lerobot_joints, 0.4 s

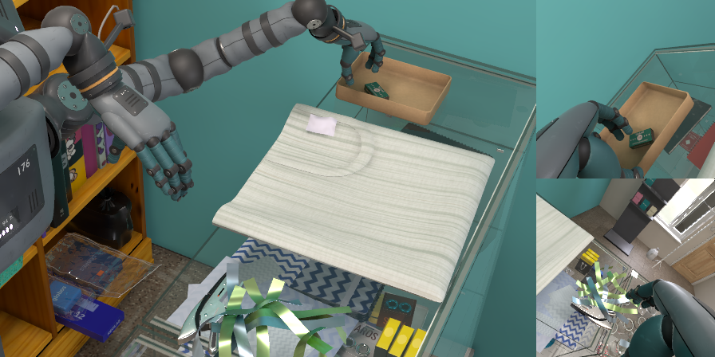R joints 151 10 -91 98 -66 90 -93, 318 60 1225, 0 0 -100, 100 0 0, 96, tips 15 -12 123, 21 106 124, 4 106 125, -13 107 122, -28 104 102. L joints 48 71 -5 65 26 -83 34, 404 676 1067, 7 17 -98, -39 -90 -18, 44, tips 15 -17 125, 24 -76 126, 6 -76 126, -10 -40 66, -21 -39 60. Torso joints 720. Camera 862 -734 2009, -32 70 -64, 89 45 4
{"right_j1.pos": 151.2, "right_j2.pos": 10.1, "right_j3.pos": -91.4, "right_j4.pos": 97.6, "right_j5.pos": -66.1, "right_j6.pos": 89.8, "right_j7.pos": -92.8, "right_grip.pos": 100, "right_thumb_x.pos": 14.9, "right_thumb_y.pos": -12.0, "right_thumb_z.pos": 123.1, "right_index_x.pos": 21.1, "right_index_y.pos": 105.6, "right_index_z.pos": 124.2, "right_middle_x.pos": 3.9, "right_middle_y.pos": 106.3, "right_middle_z.pos": 125.3, "right_ring_x.pos": -12.6, "right_ring_y.pos": 106.7, "right_ring_z.pos": 121.6, "right_little_x.pos": -28.2, "right_little_y.pos": 104.3, "right_little_z.pos": 102.2, "left_j1.pos": 48.2, "left_j2.pos": 70.9, "left_j3.pos": -5.1, "left_j4.pos": 65.3, "left_j5.pos": 25.9, "left_j6.pos": -83.4, "left_j7.pos": 34.0, "left_grip.pos": 46, "left_thumb_x.pos": 15.1, "left_thumb_y.pos": -16.9, "left_thumb_z.pos": 124.9, "left_index_x.pos": 23.8, "left_index_y.pos": -75.9, "left_index_z.pos": 125.5, "left_middle_x.pos": 5.9, "left_middle_y.pos": -75.9, "left_middle_z.pos": 125.6, "left_ring_x.pos": -9.7, "left_ring_y.pos": -40.2, "left_ring_z.pos": 65.6, "left_little_x.pos": -21.3, "left_little_y.pos": -39.1, "left_little_z.pos": 59.7, "t1.pos": 720.1}

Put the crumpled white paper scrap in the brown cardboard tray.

{"right_j1.pos": 151.1, "right_j2.pos": 10.0, "right_j3.pos": -91.4, "right_j4.pos": 97.7, "right_j5.pos": -66.1, "right_j6.pos": 89.6, "right_j7.pos": -92.6, "right_grip.pos": 100, "right_thumb_x.pos": 14.9, "right_thumb_y.pos": -12.0, "right_thumb_z.pos": 123.1, "right_index_x.pos": 21.1, "right_index_y.pos": 105.6, "right_index_z.pos": 124.3, "right_middle_x.pos": 3.9, "right_middle_y.pos": 106.3, "right_middle_z.pos": 125.3, "right_ring_x.pos": -12.6, "right_ring_y.pos": 106.7, "right_ring_z.pos": 121.6, "right_little_x.pos": -28.2, "right_little_y.pos": 104.3, "right_little_z.pos": 102.2, "left_j1.pos": 53.2, "left_j2.pos": 67.0, "left_j3.pos": -13.3, "left_j4.pos": 78.6, "left_j5.pos": 19.1, "left_j6.pos": -113.8, "left_j7.pos": 62.5, "left_grip.pos": 46, "left_thumb_x.pos": 14.9, "left_thumb_y.pos": -17.1, "left_thumb_z.pos": 124.9, "left_index_x.pos": 23.8, "left_index_y.pos": -75.4, "left_index_z.pos": 125.5, "left_middle_x.pos": 5.9, "left_middle_y.pos": -75.5, "left_middle_z.pos": 125.5, "left_ring_x.pos": -9.8, "left_ring_y.pos": -40.4, "left_ring_z.pos": 65.6, "left_little_x.pos": -21.1, "left_little_y.pos": -39.1, "left_little_z.pos": 60.0, "t1.pos": 720.9}
